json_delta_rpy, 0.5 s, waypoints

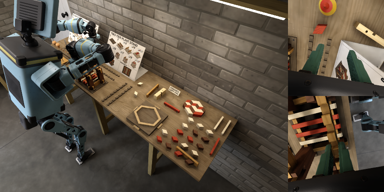R 298 -31 149, 0 -1 -100, -100 -1 0, 12. L 567 112 153, 0 0 -100, 100 0 0, 46. Base. Camera -209 -1157 1076, 50 45 -74, 66 -75 0

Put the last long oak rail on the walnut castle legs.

{"right": {"position": {"x": 0.1, "y": 0.0, "z": -3.0}, "grip": 0.24}, "left": {"position": {"x": 0.8, "y": 0.1, "z": -0.7}}, "base": {"forward": 0.0, "left": -0.1, "turn_left": 0.0}}
